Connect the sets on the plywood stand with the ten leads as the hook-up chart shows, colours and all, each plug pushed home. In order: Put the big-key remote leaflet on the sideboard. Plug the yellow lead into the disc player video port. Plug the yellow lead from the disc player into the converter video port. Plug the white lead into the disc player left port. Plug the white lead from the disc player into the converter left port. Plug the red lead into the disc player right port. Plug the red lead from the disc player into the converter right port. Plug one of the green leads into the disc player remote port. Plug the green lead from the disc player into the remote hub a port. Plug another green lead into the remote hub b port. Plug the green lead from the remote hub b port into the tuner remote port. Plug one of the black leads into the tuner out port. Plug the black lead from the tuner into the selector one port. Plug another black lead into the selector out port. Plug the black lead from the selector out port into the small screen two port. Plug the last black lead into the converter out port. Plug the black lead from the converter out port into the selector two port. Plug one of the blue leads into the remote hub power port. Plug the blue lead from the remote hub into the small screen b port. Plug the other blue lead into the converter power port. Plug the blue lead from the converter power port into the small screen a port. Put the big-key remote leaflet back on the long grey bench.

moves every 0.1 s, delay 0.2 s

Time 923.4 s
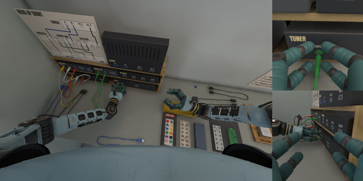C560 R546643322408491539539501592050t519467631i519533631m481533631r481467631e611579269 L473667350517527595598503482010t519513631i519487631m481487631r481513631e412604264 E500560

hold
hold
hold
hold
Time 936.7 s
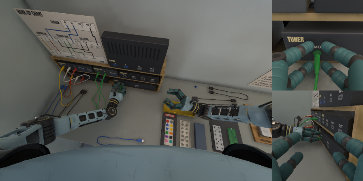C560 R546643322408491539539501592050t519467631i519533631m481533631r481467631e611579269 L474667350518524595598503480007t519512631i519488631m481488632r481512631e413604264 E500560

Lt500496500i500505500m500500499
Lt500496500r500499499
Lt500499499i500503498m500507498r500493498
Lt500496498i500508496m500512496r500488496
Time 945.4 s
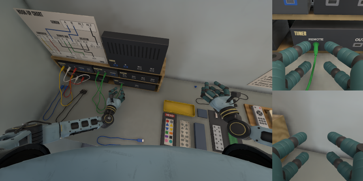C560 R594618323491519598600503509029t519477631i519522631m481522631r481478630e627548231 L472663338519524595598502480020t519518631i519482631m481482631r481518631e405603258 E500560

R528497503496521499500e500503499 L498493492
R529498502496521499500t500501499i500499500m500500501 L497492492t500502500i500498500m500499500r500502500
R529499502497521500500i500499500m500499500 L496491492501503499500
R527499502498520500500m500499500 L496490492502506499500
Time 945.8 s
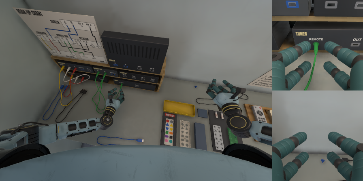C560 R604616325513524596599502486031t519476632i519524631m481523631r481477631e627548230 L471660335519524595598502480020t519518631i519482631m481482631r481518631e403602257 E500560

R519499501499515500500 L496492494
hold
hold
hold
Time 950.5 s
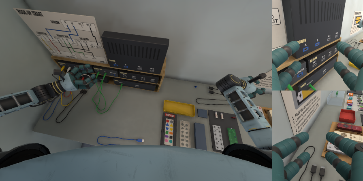C560 R657625323594533511512501401025t519480631i519520631m481520631r481479631e606598243 L445607332587499549549501413056t519536631i519464631m481464631r481536631e375560249 E500560

R512507499501513500500e477510527 L489471512503520496500t500501500i500498500e511490536
R510506500500511500500e483506525 L490474511503517497500m500499500r500501500e511491534
R507504500500509500500 L492479509502514497500
L494486506501509498500
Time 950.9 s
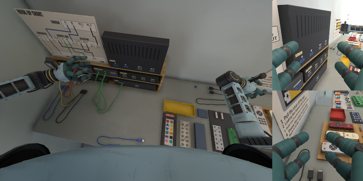C560 R662627321595532497497501400025t519480631i519520631m481520631r481479631e599603250 L442599335596494528529501404058t519537631i519463631m481463631r481537631e377559258 E500560

hold
L499496500
hold
hold
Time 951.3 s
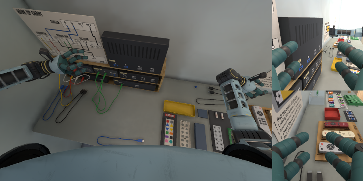C560 R663628321594532490489501401025t519480631i519520631m481520631r481479631e596603255 L439593337598491516516502401059t519538631i519462631m481462631r481538631e380557264 E500560

hold
hold
hold
R501500499
hold
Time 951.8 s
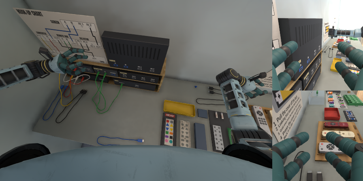C560 R663628321594532490489501401025t519480631i519520631m481520631r481479631e596603255 L439593337598491516516502401059t519538631i519462631m481462631r481538631e380557265 E500560

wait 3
R500503499 L500502498
R500509499e499508503 L500508498e501509502
R500516499e499516503 L500516499e501517502
R500524499e499523503 L501524499e502524503
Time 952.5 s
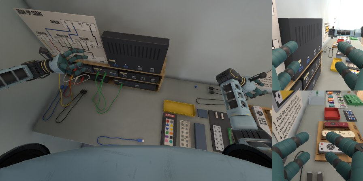C560 R663629321594532490489501401025t519480631i519520631m481520631r481479631e596603255 L439593337598491516516502401059t519538631i519462631m481462631r481538631e380557265 E500560

R500530499e498526503 L501530499e502528504
R500530499e499526503 L500530499e502528503
R500529499e499526502 L500528499e502528503
R500525498e500526502 L500525499e501526502
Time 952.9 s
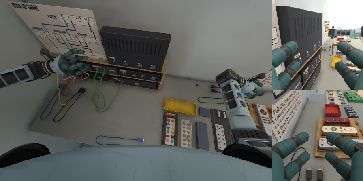C560 R663630322594532490489501401025t519480631i519520631m481520631r481479631e596602255 L440594337598491516516502401059t519538631i519462631m481462631r481538631e380557265 E500560

R500525498e500526502 L500525498e501527502
R500524498e500526502 L500525498e501526501
R500526499e500526502 L500526499e501527501
R500526499e500526502 L500526499e501527502
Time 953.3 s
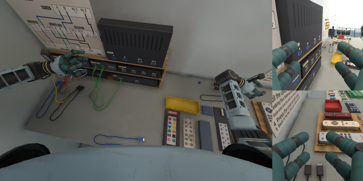C560 R663630321594532490489501401025t519480631i519520631m481520631r481479631e595602255 L439595337598491516516502401059t519538631i519462631m481462631r481538631e380557265 E500560

R500526499e500526502 L500526499e501527502
R501525499e500526502 L500524499e500526501
R500525499e500526502 L500525499e501527501
R500525499e500526502 L500525499e500527501
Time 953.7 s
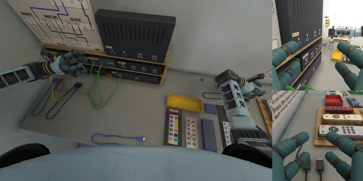C560 R663630321594532490489501401025t519480631i519520631m481520631r481479631e595602255 L439595337598491516516502401059t519538631i519462631m481462631r481538631e380557265 E500560

R500524499e500526502 L500524499e500526501
R500520499e501526501 L500520499e499525499
R500513499e501520501 L500513499e499518499
Re501511501
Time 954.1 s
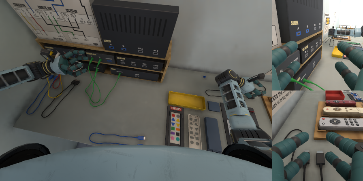C560 R663630321594532490489501401025t519480631i519520631m481520631r481479631e596603255 L439594337598491516516502401059t519538631i519462631m481462631r481538631e380558265 E500560

hold
hold
hold
R500501499
R500503498r500501500
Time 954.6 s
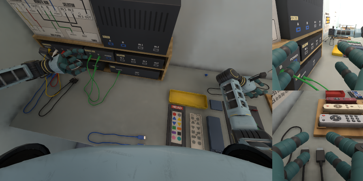C560 R663628321594532490489501401025t519480631i519520631m481520631r481479631e596603255 L439593338598491516516502401059t519538631i519462631m481462631r481538631e380557265 E500560

R500504497
R500506496
R500507496500499500500
R500507496
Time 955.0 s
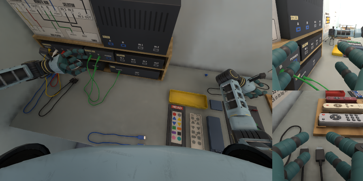C560 R663629321594532490489501401025t519480631i519520631m481520631r481480631e596603255 L439593338598491516516502401059t519538631i519462631m481462631r481538631e380557265 E500560

R500507496501499500500
R500507496501499500500
R500506497
R500506498500499500500
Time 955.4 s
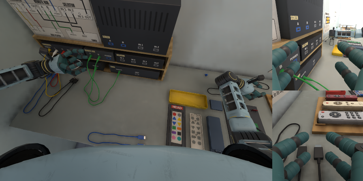C560 R663632320594532491490501401025t519480631i519520631m481520631r481480631e595604254 L439593338598491516516502401059t519538631i519462631m481462631r481538631e380557265 E500560

R501506499
R502507499500499500500
R502507499
R504507498
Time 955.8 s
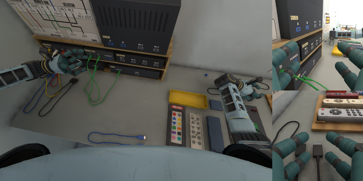C560 R664634320594532492491501400025t519480631i519520631m481520631r481480631e595604253 L439593338598491516516502401059t519538631i519462631m481462631r481538631e380557265 E500560

R505506498
R506504499
R506502499
R506501499
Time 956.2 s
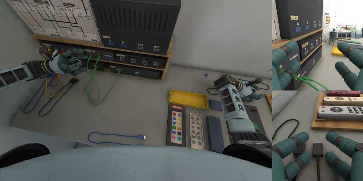C560 R665636320594532492491501400025t519480631i519520631m481520631r481480631e595604253 L439593338598491516516502401059t519538631i519462631m481462631r481538631e380557265 E500560

R506500498
R505500498
hold
hold
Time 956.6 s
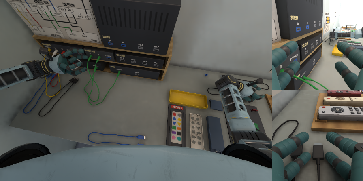C560 R667636320594532492491501400025t519480631i519520631m481520631r481480631e595604254 L439593338598491516516502401059t519538631i519462631m481462631r481538631e380557265 E500560

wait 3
R500500499
R500501499
R500502499
hold
R500502499
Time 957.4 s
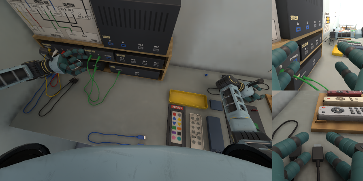C560 R667637319594532492491501400025t519480631i519520631m481520631r481480631e596604254 L439593338598491516516502401059t519538631i519462631m481462631r481538631e380557265 E500560

Rt500502500i500498500m500498500r500502500
Rt500505500i500495500m500495500r500505500
Rt500505500
Rt500505500i500495500m500495500r500506500
Rt500505500i500495500m500494500r500506500
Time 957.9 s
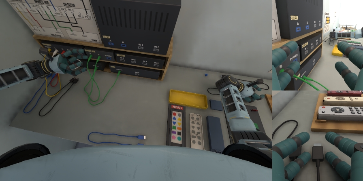C560 R668637320595532492491501400021t519482631i519519631m481520631r481481631e596604254 L439593338598491516516502401059t519538631i519462631m481462631r481538631e380557265 E500560

Rt500505500i500495500m500494499r500506499
Rt500505500i500495500m500498499r500501499
Rt500505500i500495500r500501499
R501501499t500505500i500495500
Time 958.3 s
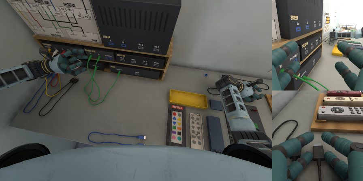C560 R667637320595532492491501400009t519488631i519513631m481519632r481485632e596604254 L439593338598491516516502401059t519538631i519462631m481462631r481538631e380557265 E500560

Rt500505500i500495500
Rt500502500i500497500
Rt500503498i500496498m500493498r500507498
Rt500506496i500490494m500487495r500512495
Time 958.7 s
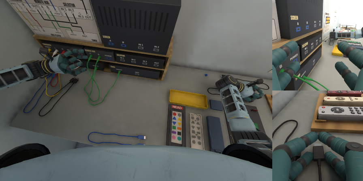C560 R667637320595532492491501400000t519494632i519508631m481519632r481485631e596604254 L439593338598491516516502401059t519538631i519462631m481462631r481538631e380557265 E500560

Rt500510495i500485492m500481493r500518493
R500502500m500482493
Rr500516493
Rt500508496
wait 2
R501499499t500510494i500484491m500480491r500519491
R501496499t500513492i500479487m500475488r500524488
R501492499t500514493i500478487m500474488
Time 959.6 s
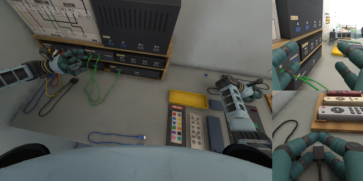C560 R667637320595532492491501400000t519495630i519506630m481517631r481487631e596604255 L439593338598491516516502401059t519538631i519462631m481462631r481538631e380557265 E500560

R500487498t500514493m500474488r500524487
R500484498 L500499498
R501483499
R501483500
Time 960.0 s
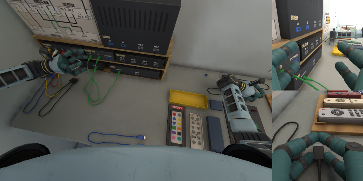C560 R667634319594532492491501400000t519496630i519506630m481517631r481487631e596604253 L439593338598491516516502401059t519538631i519462631m481462631r481538631e380557265 E500560

R501484500
R500485499
R500485498
R500487498
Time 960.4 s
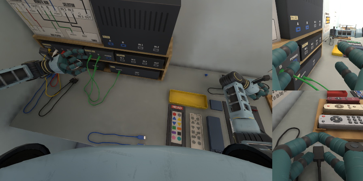C560 R668629320594532492491501400000t519496630i519506630m481517631r481487631e597603253 L439593337598491516516502401059t519538631i519462631m481462631r481538631e380557265 E500560

R500489499
hold
hold
hold
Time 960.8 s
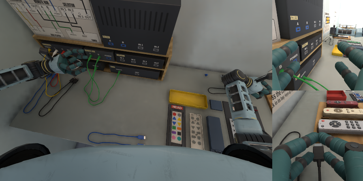C560 R667625319594532492491501400000t519496630i519506630m481517631r481487631e597603252 L439593337598491516516502401059t519538631i519462631m481462631r481538631e380557265 E500560

hold
R500499499
R500497499e502496501 L500497499
R500492499e502491501 L500493499e501494502
R500487499e502486501 L500487499e501488502
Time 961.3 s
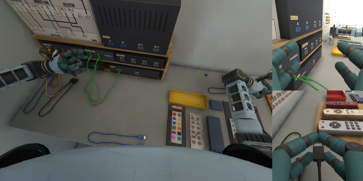C560 R667625320594532492491501400000t519496630i519506630m481517631r481487631e597603252 L439593337598491516516502401059t519538631i519462631m481462631r481538631e380557265 E500560

R500481499e500480501 L500481499e501481502
R500475499e500475501 L500474499e501476501
R500469499e500472501 L500469498e500472500
R500466499e501471501 L500465498e499470499
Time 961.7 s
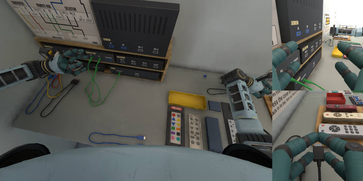C560 R668625320594532492491501400000t519496630i519506630m481517631r481487631e598604252 L439593338598491516516502401059t519538631i519462631m481462631r481538631e380558265 E500560

R500467499e500472501 L500467499e500471500
R500469499e500472501 L500469499e500472501
R500471499e500472501 L500471499e501473501
R500471499e500472501 L500471499e501472501
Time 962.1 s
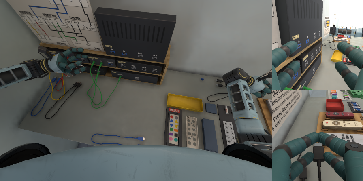C560 R668623320594532492491501400000t519496630i519506630m481517631r481487631e598604252 L439592337598491516516502401059t519538631i519462631m481462631r481538631e379558264 E500560

R500472499e500472501 L500472499e501473502
R500473498e499472501 L500473499e501473502
R500472499e499471501 L500472499e501473502
R500471499e499471501 L500471499e501472502
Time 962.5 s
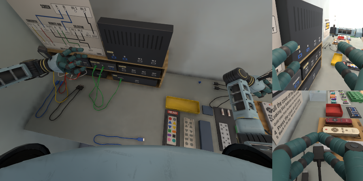C560 R668623320594532492491501400000t519496630i519506630m481517631r481487631e598604252 L439591337598491516516502401059t519538631i519462631m481462631r481538631e379558264 E500560

R500470499e500471501 L500469499e501471501
R500471499e500471501 L500471498e501472502
R500471499e500471501 L500471498e501472501
R500471499e500471501 L500471498e501472502
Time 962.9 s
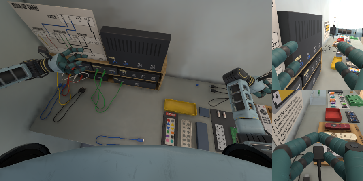C560 R668623320594532492491501400000t519496630i519506630m481517631r481487631e598604252 L439591338598491516516502401059t519538631i519462631m481462631r481538631e379558264 E500560

R500471499e500471501 L500471499e501472502
R500471499e499472501 L500471499e501472502
R500471499e499472501 L500471499e501473502
R500471499e499472501 L500471499e501473502
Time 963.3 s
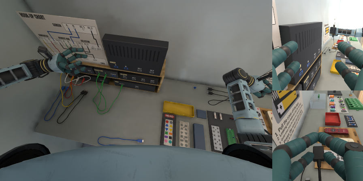C560 R668623320594532492491501400000t519496630i519506630m481517631r481487631e598604252 L439592337598491516516502401059t519538631i519462631m481462631r481538631e379558264 E500560

R500471498e500472501 L500471499e501472502
R500472498e500472501 L500472499e501473502
R500473498e500472501 L501473498e501473502
R500475499e499472502 L501475498e502474503
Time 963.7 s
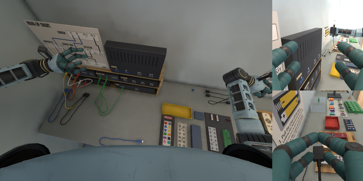C560 R668623319594532492491501400000t519496630i519506630m481517631r481487631e598604252 L439591337598491516516502401059t519538631i519462631m481462631r481538631e379558264 E500560

R500479499e499473502 L500479498e502476504
R500485499e499480502 L500485499e502483504
L500491499
hold
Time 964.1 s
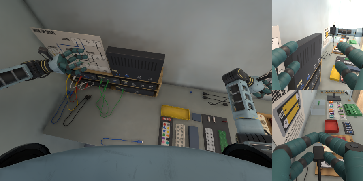C560 R668624319594532492491501400000t519496630i519506630m481517631r481487631e598604252 L439593337598491516516502401059t519538631i519462631m481462631r481538631e379558264 E500560

hold
hold
hold
hold
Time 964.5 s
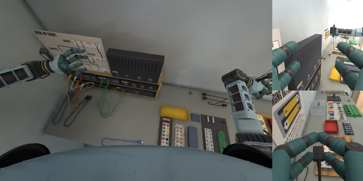C560 R668625319594532492491501400000t519496630i519506630m481517631r481487631e598603252 L439593337598491516516502401059t519538631i519462631m481462631r481538631e380557265 E500560

hold
hold
hold
hold
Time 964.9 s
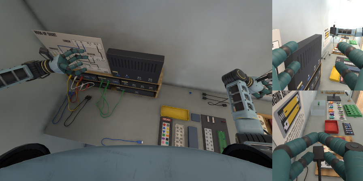C560 R668625319594532492491501400000t519496630i519506630m481517631r481487631e598603252 L439593337598491516516502401059t519538631i519462631m481462631r481538631e380557265 E500560

hold
hold
hold
hold
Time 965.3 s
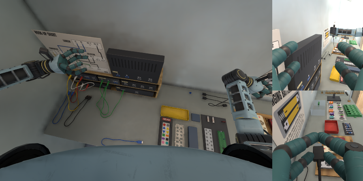C560 R668625319594532492491501400000t519496630i519506630m481517631r481487631e598603252 L439593337598491516516502401059t519538631i519462631m481462631r481538631e380557265 E500560

hold
hold
hold
hold
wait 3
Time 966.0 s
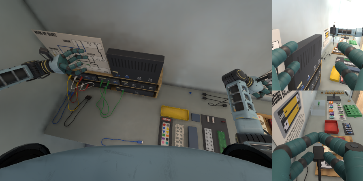C560 R668625319594532492491501400000t519496630i519506630m481517631r481487631e598603252 L439593337598491516516502401059t519538631i519462631m481462631r481538631e380557265 E500560

hold
hold
R500499499e493503503
Re480511506
Re467516511
